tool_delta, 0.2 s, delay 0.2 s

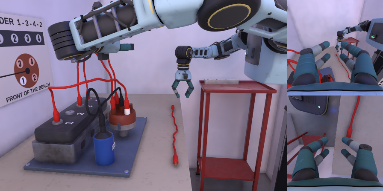R 200 291 1013, -1 100 0, -100 -1 3, 32, tips 18 -24 131, 19 24 131, -19 24 131, -19 -24 131. L -60 3 626, 44 1 90, 90 1 -44, 26, tips 19 21 131, 19 -21 131, -19 -21 131, -19 21 131. Base. Camera 366, -1 28 96, 100 2 0

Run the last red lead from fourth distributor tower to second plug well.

R502504501501500500500t500500500i500499500m500500500r500500500 L497496495500500500500t500500500i500500500m500500500r500500500 B501501500
